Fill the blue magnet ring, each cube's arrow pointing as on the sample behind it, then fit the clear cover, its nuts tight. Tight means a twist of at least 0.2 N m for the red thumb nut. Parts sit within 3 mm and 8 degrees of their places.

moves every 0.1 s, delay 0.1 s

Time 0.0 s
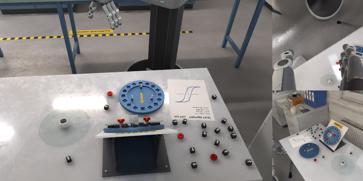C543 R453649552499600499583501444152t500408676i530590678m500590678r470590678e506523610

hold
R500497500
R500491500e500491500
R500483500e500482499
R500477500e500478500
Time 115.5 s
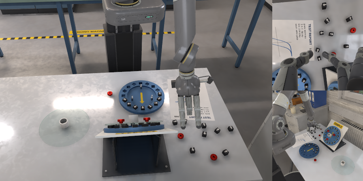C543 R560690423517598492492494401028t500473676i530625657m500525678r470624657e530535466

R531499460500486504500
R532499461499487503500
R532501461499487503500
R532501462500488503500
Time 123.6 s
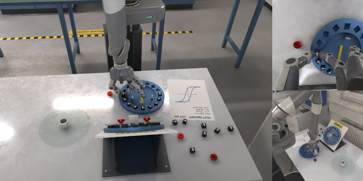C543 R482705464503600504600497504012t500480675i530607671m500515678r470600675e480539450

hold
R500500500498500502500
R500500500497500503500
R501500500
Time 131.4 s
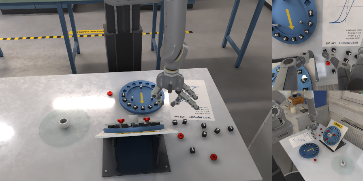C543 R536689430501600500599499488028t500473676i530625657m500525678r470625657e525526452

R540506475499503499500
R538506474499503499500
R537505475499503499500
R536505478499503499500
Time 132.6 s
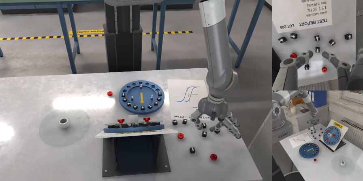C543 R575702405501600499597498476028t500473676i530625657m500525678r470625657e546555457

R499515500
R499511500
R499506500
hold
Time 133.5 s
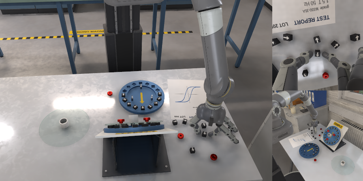C543 R575709405502600498597497476028t500473676i530625657m500524678r470625657e546561456

Rt500504500m500495500
Rt500504500m500495500
Rt500504500m500495500
Rt500504500m500495500
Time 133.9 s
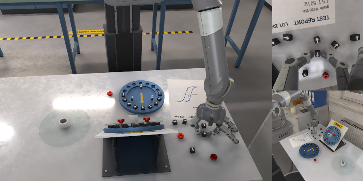C543 R575709405502600498597497476017t500478675i530625657m500518678r470625657e546561456

Rt500501499i500499501m500496498r500499501
Rt500504498i500495504m500491496r500495504
Rt500508497i500493506m500486494r500493506
Rt500509497i500492506r500493506
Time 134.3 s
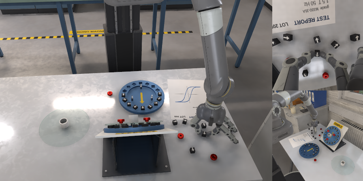C543 R575709405502600498597497476014t500479675i530622659m500516678r470622659e546561456

Rt500509497i500492506m500487495r500492506
Rt500509497i500492506r500492506
Ri500492505r500492506
Ri500492505m500486495r500492505
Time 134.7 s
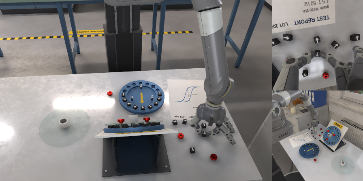C543 R575709405502600498597497476013t500480675i530613666m500516678r470613666e546561456

R500498500i500492505r500492505
R500489500i500492505r500492505
R499479500i500492505r500492504
R498471501i500491504r500494503
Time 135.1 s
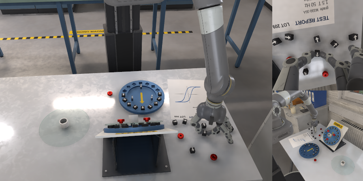C543 R575706405502600497597497476013t500480675i530603672m500516678r470604672e546560456

R495469505501499500500
R487474516501498500500i500495502r500496502
R476483528501497500500
R470492535501497500500
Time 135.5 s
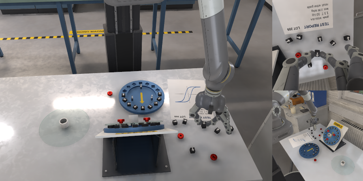C543 R571694410503600498597497478013t500480675i530595676m500516678r470598675e544546457

R468497537501497500500
R468501540501496500500r500498501
R467502542501496500500
R466502541501496500500
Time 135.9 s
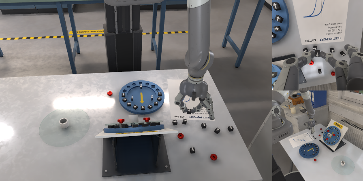C543 R557693427503600499599496484013t500480675i530595676m500516678r470596676e537534456

R467501539502496499500
R467501538502496499500
R467501539501496500500
R467502539501496500500
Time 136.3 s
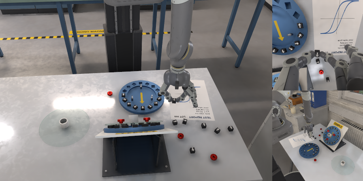C543 R542694444505600500599495490013t500480675i530594676m500516678r470595677e528529453

R468503539502496500500
R469503539502496499500
R469503538501496499500e479506488
R469502537501497500500e481508488
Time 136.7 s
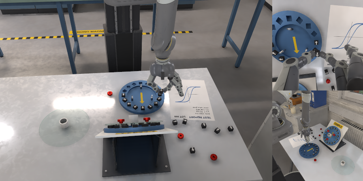C543 R528695462506600502600495496013t500480675i530594676m500516678r470595677e521529450

R471502535501497500500
R473501533501497499500
R474500531
R477500528500498500500
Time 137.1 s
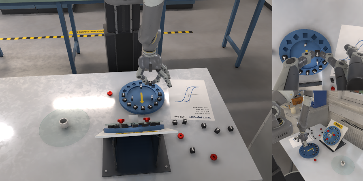C543 R515696477506600503600494500013t500480675i530594676m500516678r470595677e512533444

R479502524500497500500
R481505521
R485509518
R491513513500499500500
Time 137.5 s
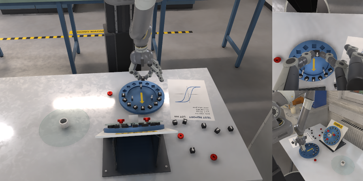C543 R507697487507600504600493503013t500480675i530594676m500516678r470595677e507539441

R496515506
R499514501
R500511499
R500506499
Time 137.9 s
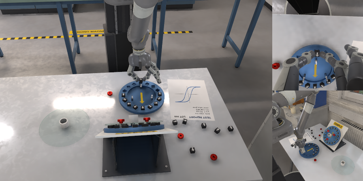C543 R505703489507600504600493504013t500480675i530594676m500516678r470595677e507548439

hold
hold
R499501500500500499500
R499502500
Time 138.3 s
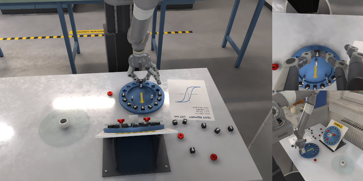C543 R505704489507600503600493504013t500480675i530594676m500516678r470595677e507550439

R499502500500500499500
R500502500
R500501499
R499501498
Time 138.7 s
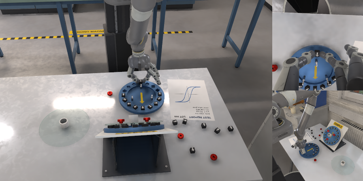C543 R505705489508600504600492504013t500480675i530594676m500516678r470595677e505551438

R498501498
R498500499499500501500
R500501500498500502500
R500501501498500502500
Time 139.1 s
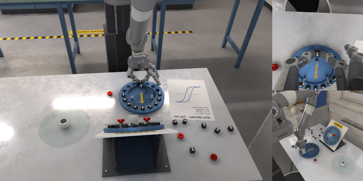C543 R504706489507600503600493504013t500480675i530594676m500516678r470595677e505551438

R500501501498500502500
R500501500499500501500
hold
hold
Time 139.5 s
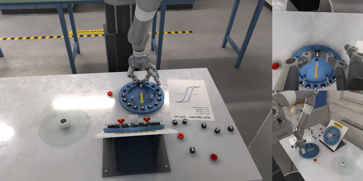C543 R504706489505600500600495504012t500480675i530594676m500516678r470595677e510552439

Rt500504499m500493498
Rt500499500m500499500
Rt500498500m500501500
Rt500497500m500502499
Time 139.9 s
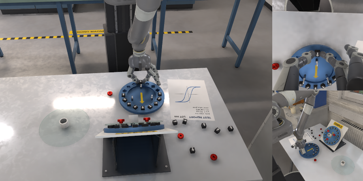C543 R504706489505600500600495504014t500480675i530594676m500517679r470595677e510552439

Rt500496500m500503499
Rt500493500i500509496m500507499r500508496
Rt500491501i500519490r500517491
Rt500491501i500520489r500521487
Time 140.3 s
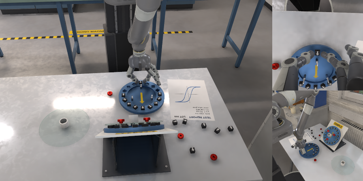C543 R504706489505600500600495504023t500476675i530599674m500522678r470598675e510552439

Rt500492501i500517488r500519487
Rt500493501i500513490r500514489
Ri500509492
Rt500495502i500506495r500505496
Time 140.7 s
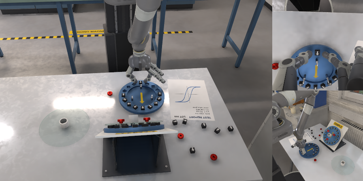C543 R504706489505600500600495504032t500470675i530620661m500525678r470621660e510552439

Rt500496502
Rt500497502r500501499
hold
R499496500r500502498e493497499
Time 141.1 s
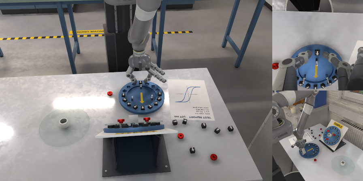C543 R505705489505600501600495504033t500469676i530624657m500525678r470623659e510552439

R498488500t500498501
R501480497500498499500t500503500
R507476492500495500500t500505499
R515480483500492500500
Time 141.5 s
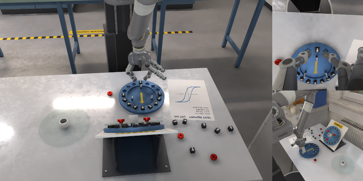C543 R505699488505600501600495506033t500469677i530624657m500525678r470623659e508546440

R523491473500489500500
R527498467500486500500
R528499465500485500500
R528499466500484500500t500501500
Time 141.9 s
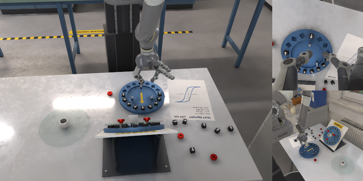C543 R515695476505600501597495525030t500472676i530624657m500525678r470623659e517534446

R527499468499484500500
R526499469499484500500
R526499471499484500500
R525500472499484500500
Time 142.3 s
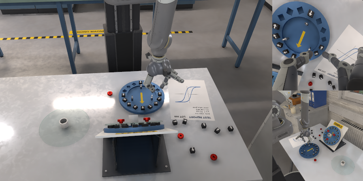C543 R526695461505600502588495548029t500473676i530624657m500525678r470623659e524529451

R523501471499484500500
R522500470500484500500
R524500470500484500500
R525500468499485500500
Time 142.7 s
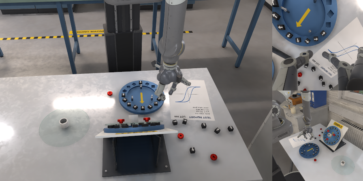C543 R537695448504600502573496568029t500473676i530624657m500525678r470623659e526529452

R526501467499485500500
R524501467499485500500
R520501467499487500500e498510495
R517502470499489500500
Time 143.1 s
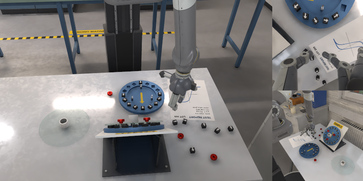C543 R548695433503600502555497583029t500473676i530624657m500525678r470623659e526532450

R517505474499490500500
R514512481500492500500
R509518488500494500500
R505520494499495500500
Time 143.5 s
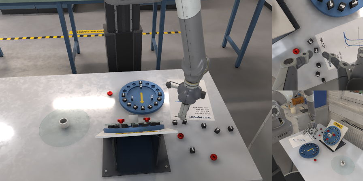C543 R554699423502600502543497590029t500473676i530624657m500525678r470623659e525539447

R502518497
R500515499499499499500
R500514500
R500510499
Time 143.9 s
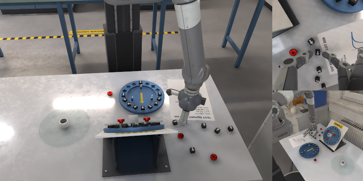C543 R555707422502600502539497592029t500473676i530624657m500525678r470623659e526548446

hold
R500501500
hold
hold
Rt500505500m500496501r500502498
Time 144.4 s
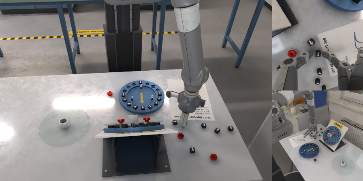C543 R555709422503600502539498592029t500473676i530624657m500525678r470623659e526550445

hold
Rt500505500m500496500
Rt500505500m500494500
Rt500505500m500494500
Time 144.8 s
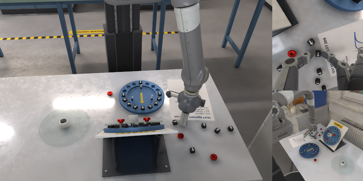C543 R555709422503600501539498592021t500477676i530624657m500522678r470622660e526550445

Rt500505500
Rt500502500m500499500
Rt500503498i500499501m500494497r500502498
Rt500507497i500493506m500488495r500499501
Rt500510496m500484493r500494505
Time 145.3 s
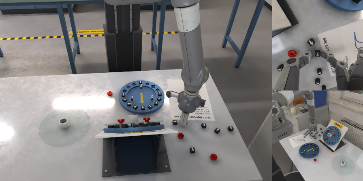C543 R555709422503600501539498592015t500480676i530624657m500519679r470622660e526550445

Ri500492506m500485494r500492506
Ri500492506r500491507
Ri500492506r500492505
Ri500492505r500492505
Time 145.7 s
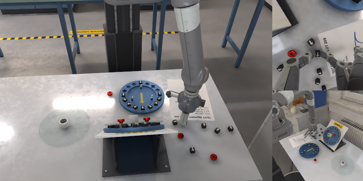C543 R555709422503600501539498592013t500481676i530615664m500517678r470614666e526550445

Ri500492505
R500494500i500492505r500492504
R500484500i500492505r500493504
R499475500i500492504r500493504
